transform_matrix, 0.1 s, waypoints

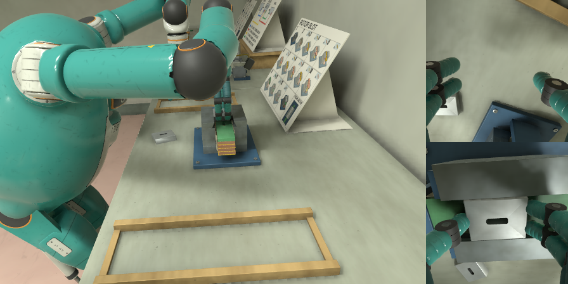R 435 -128 100, 1 -1 -100, -11 -99 0, 54, tips 0 -36 145, 12 35 146, -12 35 147. L 347 83 93, 0 0 -100, 97 24 0, 72, tips 0 46 145, 12 -44 147, -12 -44 147. Base. Camera 305 -941 401, 11 90 -43, 99 -15 -5
right matrix: 0.993 -0.114 0.009 0.435 -0.114 -0.993 -0.006 -0.128 0.009 0.005 -1.000 0.100; gripper: 0.054; thumb: 0.000 -0.036 0.145; index: 0.012 0.035 0.146; middle: -0.012 0.035 0.147
left matrix: -0.236 0.972 0.002 0.347 0.972 0.236 0.003 0.083 0.002 0.002 -1.000 0.093; gripper: 0.072; thumb: 0.000 0.046 0.145; index: 0.012 -0.044 0.147; middle: -0.012 -0.044 0.147
base: 0.000 0.000 0.000

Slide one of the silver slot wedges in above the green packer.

right matrix: 0.993 -0.114 0.008 0.436 -0.114 -0.994 -0.004 -0.118 0.009 0.003 -1.000 0.100; gripper: 0.039; thumb: 0.000 -0.013 0.139; index: 0.012 0.017 0.143; middle: -0.012 0.017 0.143
left matrix: -0.236 0.972 0.002 0.347 0.972 0.236 0.002 0.083 0.002 0.002 -1.000 0.093; gripper: 0.073; thumb: 0.000 0.045 0.145
